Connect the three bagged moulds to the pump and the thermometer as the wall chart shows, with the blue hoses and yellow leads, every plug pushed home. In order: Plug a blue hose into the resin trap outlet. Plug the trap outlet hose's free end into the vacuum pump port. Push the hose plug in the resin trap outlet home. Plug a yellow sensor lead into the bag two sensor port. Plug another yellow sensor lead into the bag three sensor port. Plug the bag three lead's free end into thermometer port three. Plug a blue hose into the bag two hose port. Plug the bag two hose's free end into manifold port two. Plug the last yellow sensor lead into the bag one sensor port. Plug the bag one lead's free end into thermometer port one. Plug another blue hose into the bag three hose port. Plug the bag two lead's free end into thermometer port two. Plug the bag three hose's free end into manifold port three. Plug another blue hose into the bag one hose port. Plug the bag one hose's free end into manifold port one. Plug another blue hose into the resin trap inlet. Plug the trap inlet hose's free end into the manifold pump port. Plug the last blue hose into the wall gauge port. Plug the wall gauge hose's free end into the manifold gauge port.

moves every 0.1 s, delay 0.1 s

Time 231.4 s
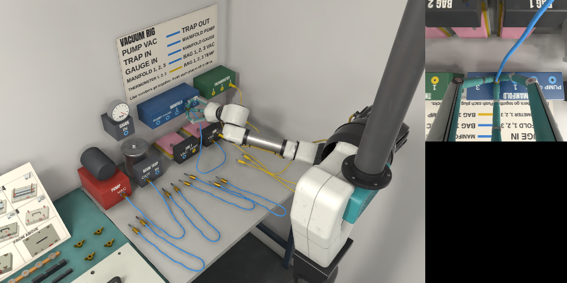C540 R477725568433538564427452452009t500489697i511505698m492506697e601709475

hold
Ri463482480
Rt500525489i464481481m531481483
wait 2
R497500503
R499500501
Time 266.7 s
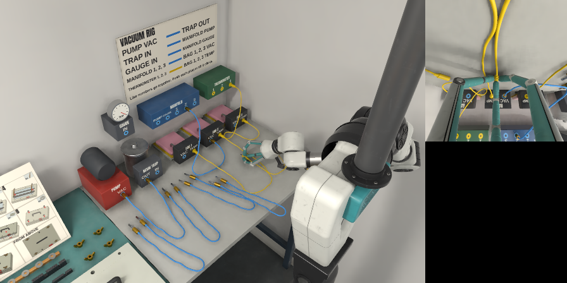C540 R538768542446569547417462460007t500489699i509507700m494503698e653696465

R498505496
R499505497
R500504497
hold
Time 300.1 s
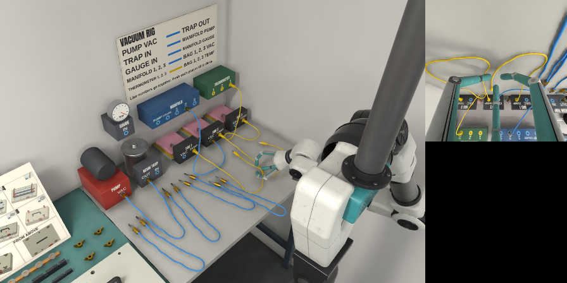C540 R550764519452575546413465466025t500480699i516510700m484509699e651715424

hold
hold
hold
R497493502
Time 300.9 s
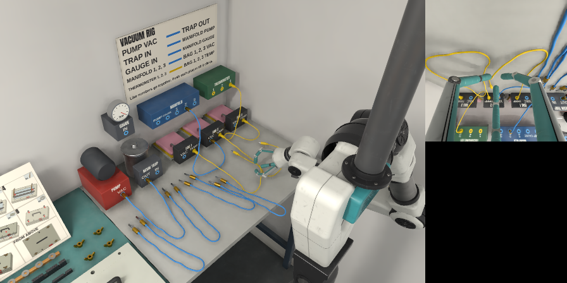C540 R549761521452575546413465466026t500480699i517510700m483509699e649715426

R479495526503506502500
R476498530504507503500
R475499532504507504500
R475500532504507503500
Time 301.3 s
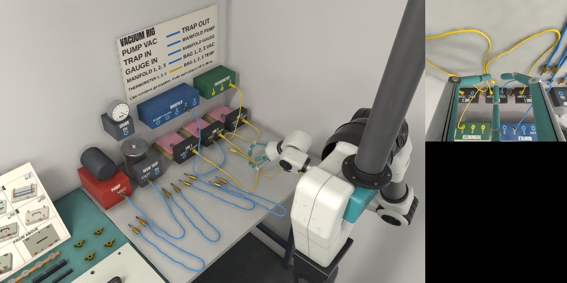C540 R543759529453573550412464470026t500480699i517510700m483509699e641719431

R476502530503506503500
R478507525
R482510521502502501500
R486512515
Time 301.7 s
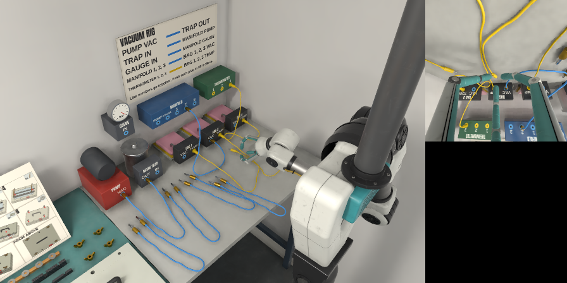C540 R535759540454570555411462475026t500480699i517510700m483509699e629723435

R491511510
R494506505
hold
hold
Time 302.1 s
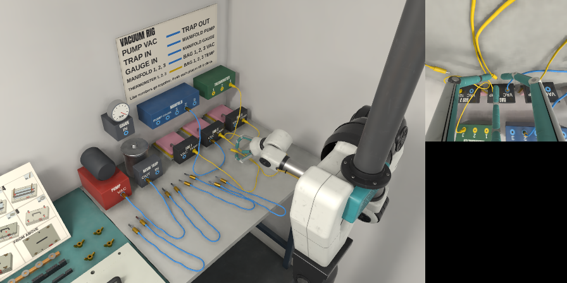C540 R531764545454569556411462475026t500480699i517510700m483509699e625724438

R500498499
hold
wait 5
R500499501500498500500
R499499503500495500500
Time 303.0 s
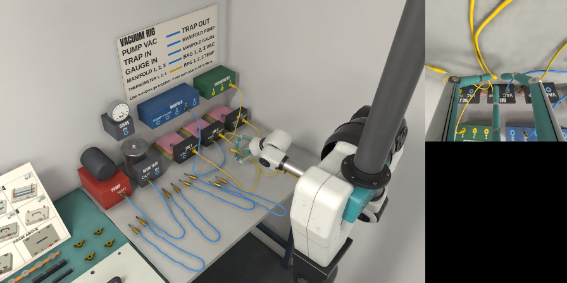C540 R530764545454569556411462475026t500480699i517510700m483509699e624724438

R498500507500492500500e512491519
R497501510500489500500e515488525
R496502512499487500500
R496503513499486500500
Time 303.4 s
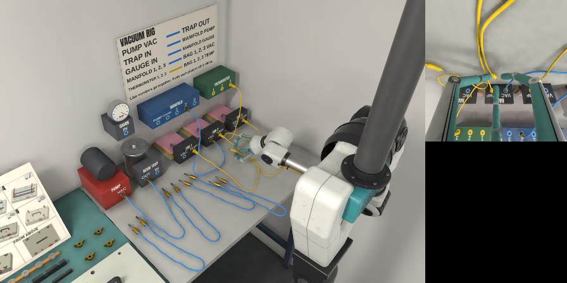C540 R530764547450569552414462467026t500480699i517510700m483509699e627722443

R496502513499486500500
R496502513500486500500
R496501512500486500500
R497501510500488500500
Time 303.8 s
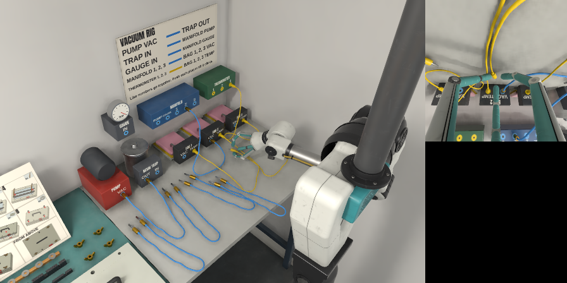C540 R528766552442569543420462454026t500480699i517510700m483509699e633715454

R498500508500490500500
R498499505500493500500
R499499502
hold
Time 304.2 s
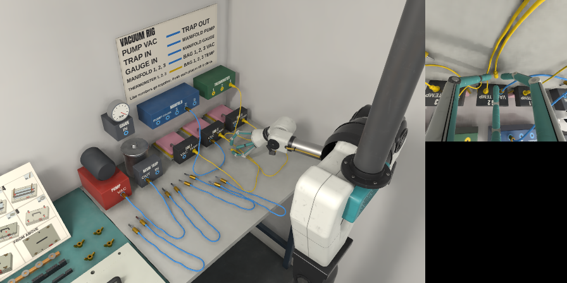C540 R527766554438569537425462445026t500480699i517510700m483509699e636709463

R500499499
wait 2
R500500499500498500500
R500501500500496501500t500502500i498499500m502499500
R500504500500496501500t500503499i495497498m504498499
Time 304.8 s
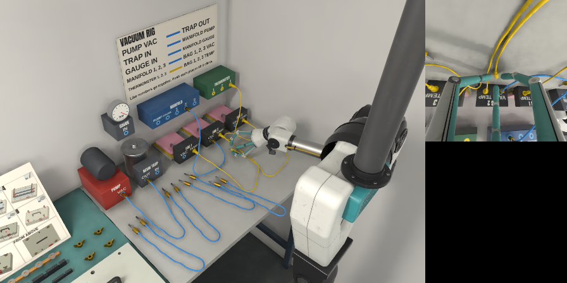C540 R527766554437569536426462445026t500480699i517510700m483509699e636708464

R499505500500497501500t500504499i494496498m506497498
R499506499t500499500i499500500m501500500
R499504499500499500500t500502500i497499500m503498500
R500503499t500500501i502501501m498501501
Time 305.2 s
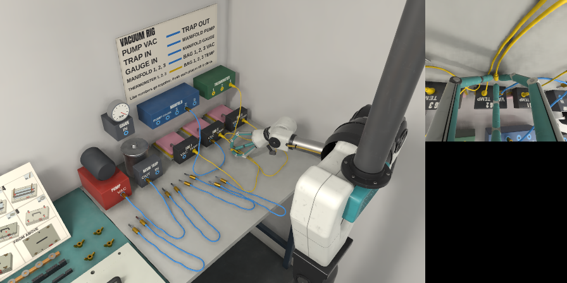C540 R527768555435569533429461442017t500484698i512507698m488507698e637707466

R500502498t500501500i498498499m502499499
Rt500499501i502501501m498501501
hold
Rt500502501i498499501m502499501
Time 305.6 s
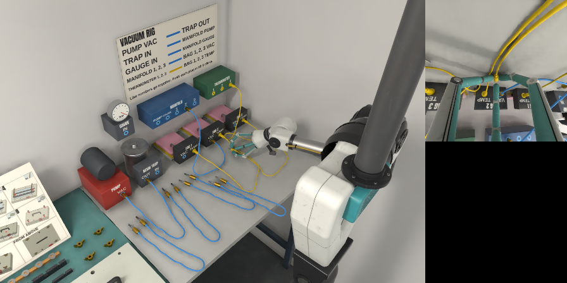C540 R527769555435569533429461441015t500486698i512507699m488507699e637706466

Rt500503501i496498500m504498500
Rt500503501i496497500m505497500
Rt500501500i497498499m503498499
Rt500504499i493495498m505497498
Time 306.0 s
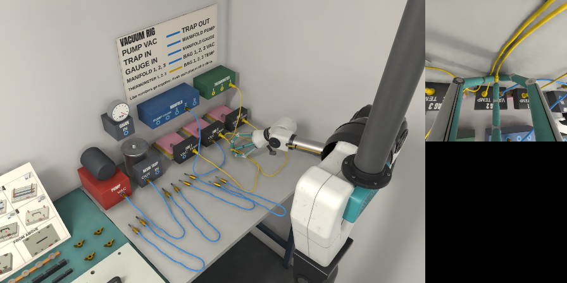C540 R527769555435569533429461441011t500488699i511507700m491506699e637706466

Ri493495497m505497498
Rt500504499
Rt500504499
hold
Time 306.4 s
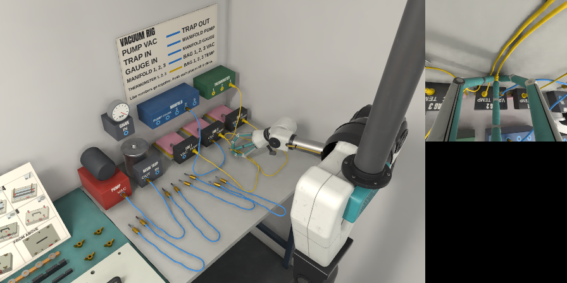C540 R527769555435569533429461441007t500489699i509507700m495503698e636706466

hold
R499497497
R499493497
R500492497499501500500
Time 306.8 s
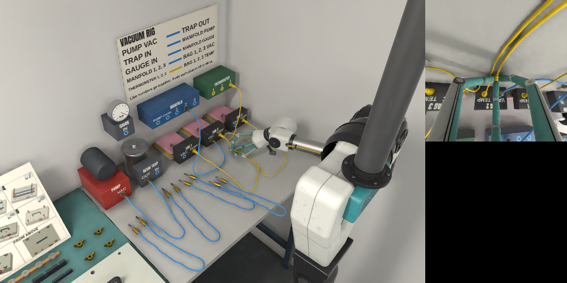C540 R527769555435569533429461442006t500489699i509507699m495503698e637706466

R503491498500503500500
R509493495500506500500
R515496493500508500500
R520497490500509500500
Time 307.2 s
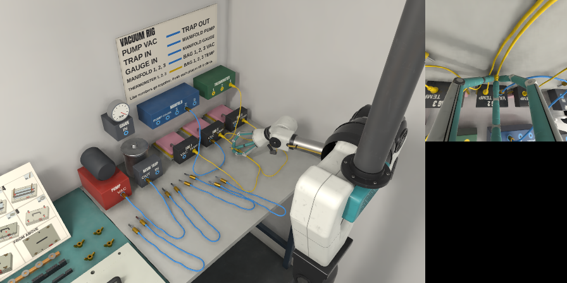C540 R528767555437569535427461445006t500488699i509507699m495503698e637707465

R522498490500509500500
R519498491500509500500
R514499494500508500500
R508500497
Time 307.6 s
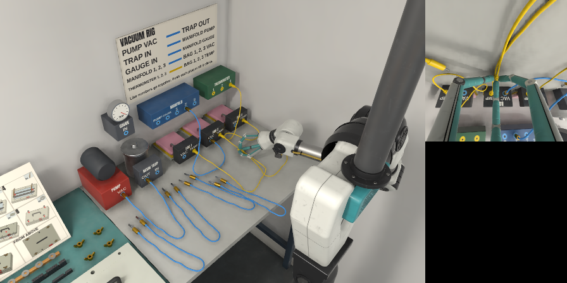C540 R535766552441569541421461452006t500488699i509507699m495503698e640710458

R504502498501503500500
hold
hold
hold
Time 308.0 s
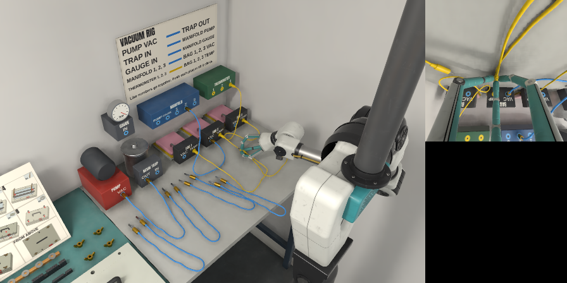C540 R536767552442569544420461455006t500488699i509507699m495503698e640712454

hold
R500500498500503500500
R500500498500505500500
hold
Rt500503499i496496499m501500500
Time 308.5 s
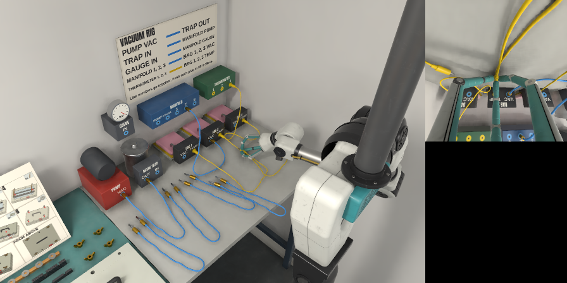C540 R537768552443569545419461457006t500488699i509507699m495503698e639713453

Rt500501500i499499500
Rt500499500i501500500m499500500
Rt500499500i501500500m499501500
Rt500498500i501501500m498501500
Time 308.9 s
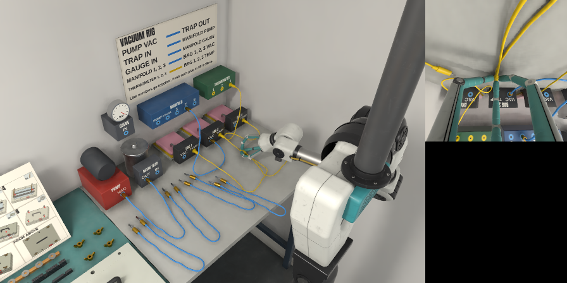C540 R537768552444569546418461459008t500488700i510508700m495503698e638714451

Rt500497500i502501500m497502500
hold
Rt500499500i502500500m495503501
R500499498
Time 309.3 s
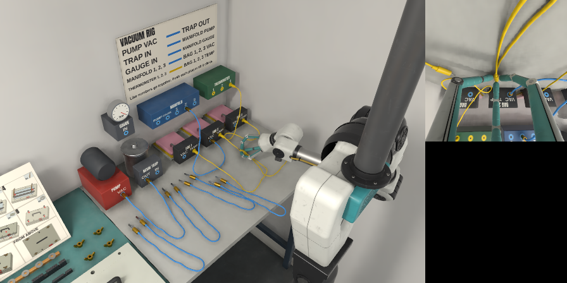C540 R536768552444569546418461459014t500484700i512509700m492505698e638714451

R500501498m496502501
R500502498e497502498
R500503499e496502498
R500503499e497501499
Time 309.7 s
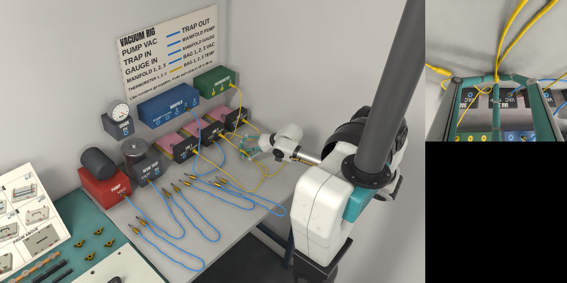C540 R536768552444569546418461459018t500484700i513508700m487507699e638714451

Ri501499499e499500501
hold
hold
Rt500498500
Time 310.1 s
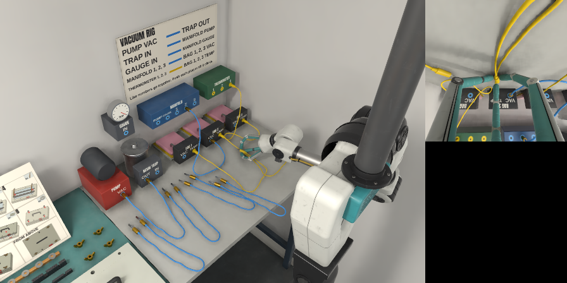C540 R537769552444569546418461459017t500486699i513508699m487507699e637715450

Rt500497500
Rt500497501
R500501498500498500500
R500500499500493500500t500497502i501501501
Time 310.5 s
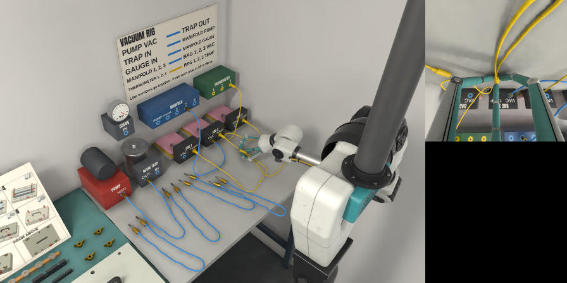C540 R536769552444569546418461459017t500486699i513507699m487507699e637715450

R500500500499489500500t500496501
R500500500499488500500
R500501500499491500500t500497501
Ri500499500
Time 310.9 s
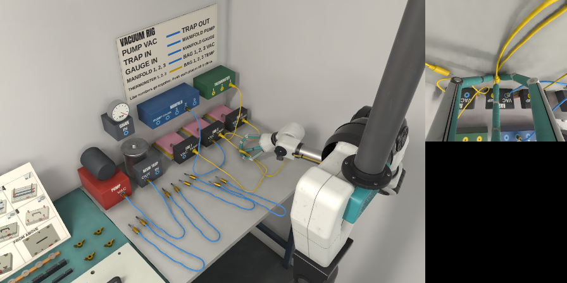C540 R536769552440569541422461451018t500485699i514508700m487507699e641710456

hold
R499502499500499500500
R499502499t500497501
hold
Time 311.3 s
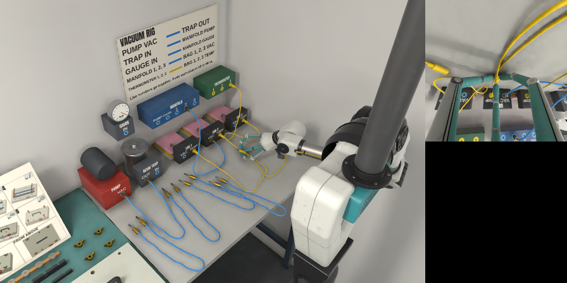C540 R537769552438569538424461448018t500485699i514508700m487507699e643708459

Rt500504501i495497500m504498501
Rt500504500m504498500
Rt500505500m504498500
Rt500502499i495496498m504498498
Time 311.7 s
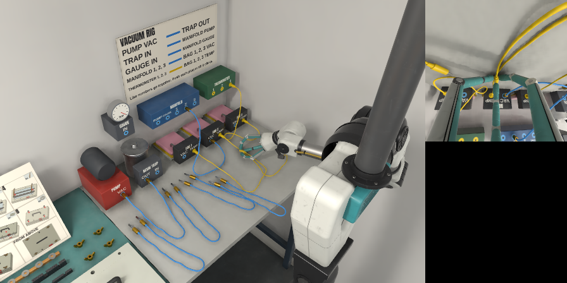C540 R536769552438569538424461448012t500488700i511507700m489506700e643708459

Rt500506497i490493495m509495496
Rt500507497i489492495m509495496
R500500498i490492495m507496497
Rt500506498
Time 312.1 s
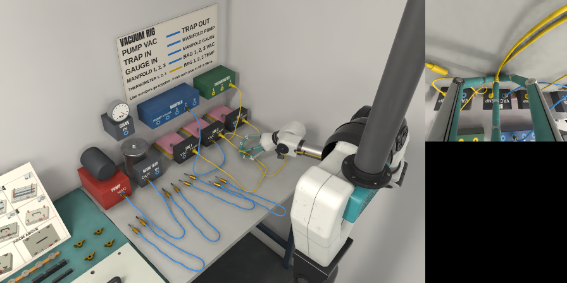C540 R536769552438569538424461448009t500489698i510507699m492505699e643708459

Ri491492496
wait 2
R500498499
R500496499
R499493499i492491496m507497498
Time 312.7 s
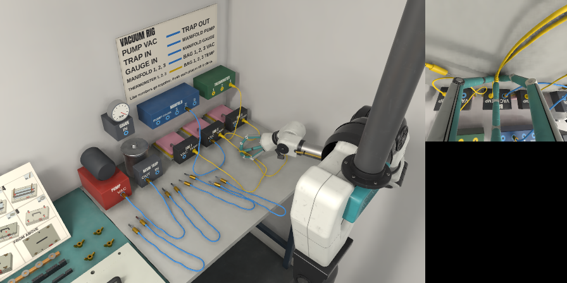C540 R536769552438569538424461448008t500489698i510507699m492505698e643708459

R499490499t500504499i495492497m503500499
R499488500
R499487500i493493497m502500500
R499489500
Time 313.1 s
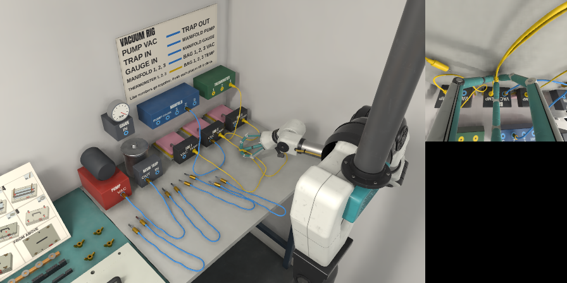C540 R536767552438569538424461448009t500488699i511505699m493505698e643707459

R499492499
R499495499
hold
hold
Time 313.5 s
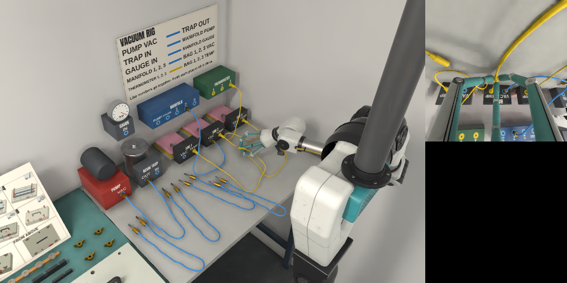C540 R536764553438569538424461448009t500488699i511505699m492505699e644706460

hold
R500493498
R500486498i492493496m501499499
R500479500501501500500
R499475502501503501500
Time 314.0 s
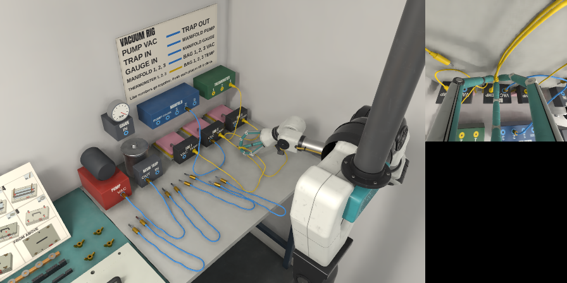C540 R536763553438569538424461448009t500488699i511505699m492505699e644706460

R497473507502504502500
R494471512502505503500
R492471517502505503500m501500500
R491471520502505503500
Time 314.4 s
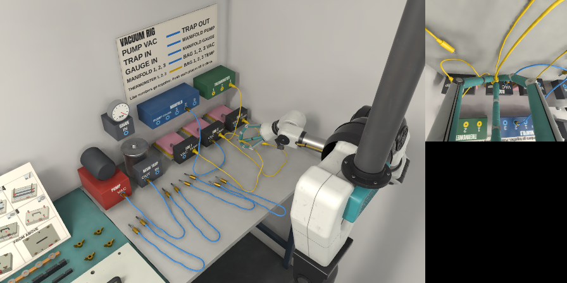C540 R535755555439567541423460450009t500488699i510505699m492504698e644706461

R490472522503505503500e483504510
R489473523503505502500
R489474523503505502500
R489474523502505502500
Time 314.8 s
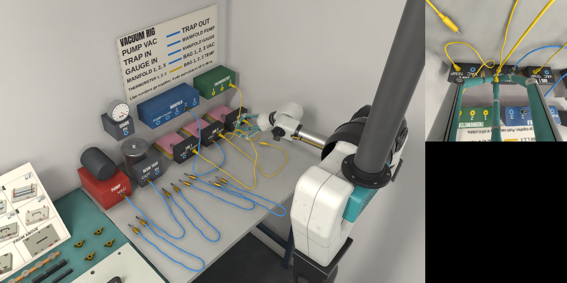C540 R532746563439564546422459453009t500488699i510505699m492505698e639707464

R488474522502504502500
R487473522502504502500
R486474522
R486475522501503501500
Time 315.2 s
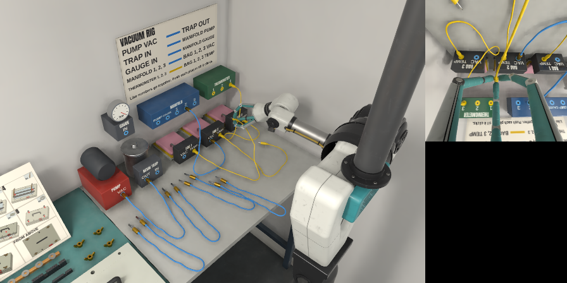C540 R528738571440562551420458456009t500488699i510505699m492505698e633707468

R485475522501503502500
R485477522501503502500
R483480522502503502500
R481482522502503501500
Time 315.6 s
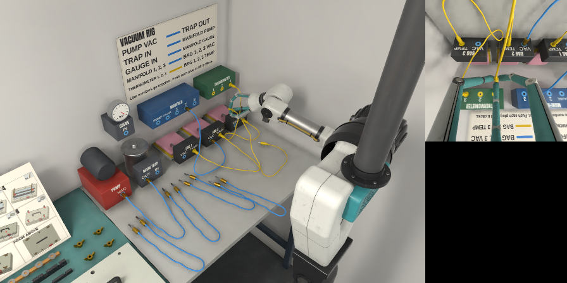C540 R523730579441560553420457459009t500488699i510505699m492505698e626705474

R480485522
R478486522
R479489520501501501500e471493514
R481492517e472494512
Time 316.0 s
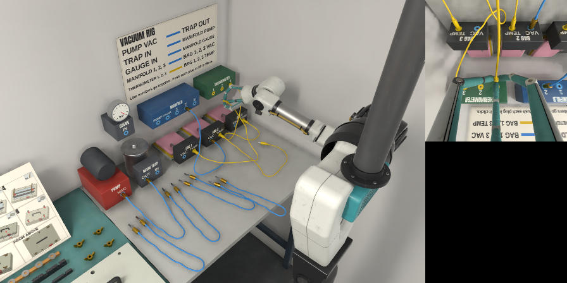C540 R516725587441559556419457460009t500488699i510505699m492505698e617703480

R485494513e477496509
R489495510
R493497505
hold
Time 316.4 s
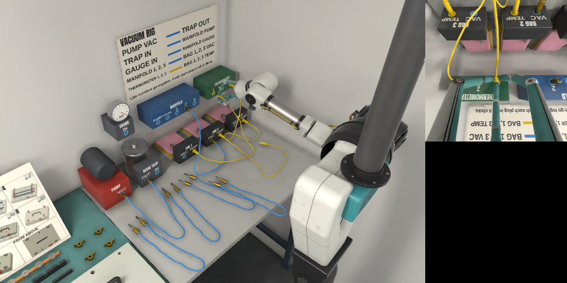C540 R511723593441558556419457460009t500488699i510505699m492505698e609702483

hold
hold
R498497500
R497497501
R497497501
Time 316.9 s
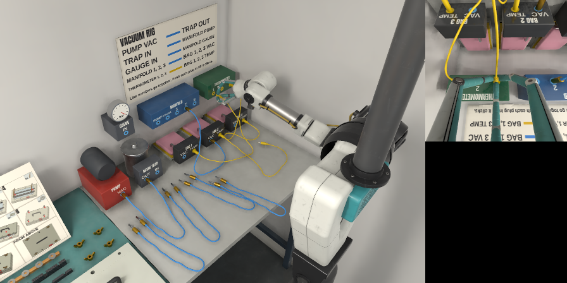C540 R510723594441558556419457460009t500488699i510505699m492505698e608702483

hold
hold
hold
R501499498
hold
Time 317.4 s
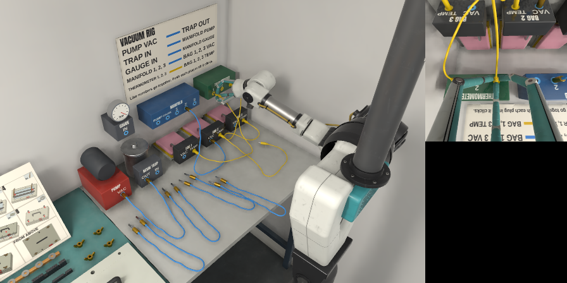C540 R509723594441558556419457460009t500488699i510505699m492505698e607701484

hold
R501499498
Rt500506498m501499500
hold
hold
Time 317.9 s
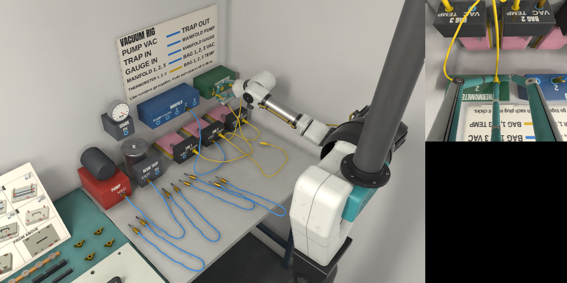C540 R509723594441558556419457460009t500488699i510505699m492504699e607701484

R499498500
R498498501
R496498502
R496498502
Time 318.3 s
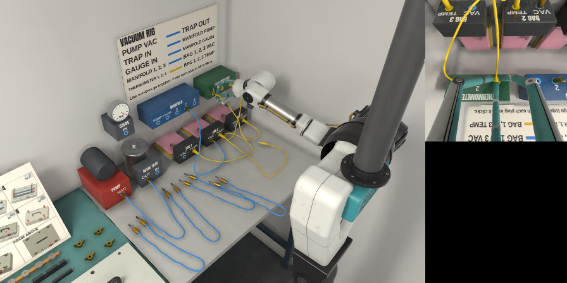C540 R509724595441558556419457460009t500488699i510506699m492504699e607701484

R496498502
R496498502
hold
Rt500507497i491493496m502499499
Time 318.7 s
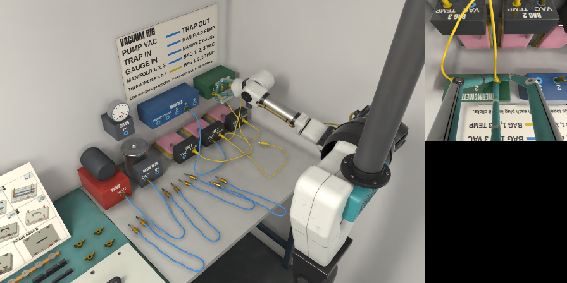C540 R508723596441558556419457460009t500488699i511505699m492504699e606701485

Rt501508497i490493496m503498499
hold
hold
Rt500504499i495496498m501499500
Rt500499500i500500501m499500500
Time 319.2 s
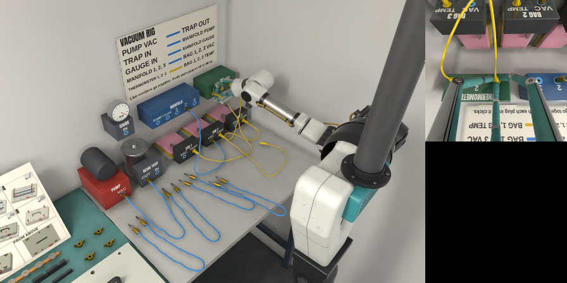C540 R508723596441558556419457461009t500488698i511505699m492504698e605701485

Ri501500500m499501500
Rt500499500i501501500m498501500
Rt500498500i501501499m498502500
Rt500497500i502501500m497502500
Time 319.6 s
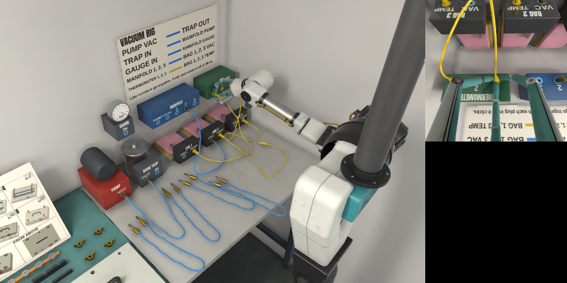C540 R508724596441558556419457460012t500487699i513506699m491505698e605701485

Ri502501500
Ri502502500m496502500
R501499498501500501500t500499500m496502500
R501500497502500502500t500498501m497502501
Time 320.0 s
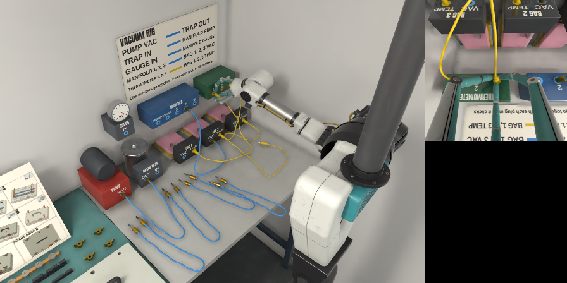C540 R507723596441558556419457460018t500484699i515507699m488507698e605701485

R502501496505500504500m498501501
R502503495507500506500i500501501m499501501
R502504495509500508500
R502505495510499509500
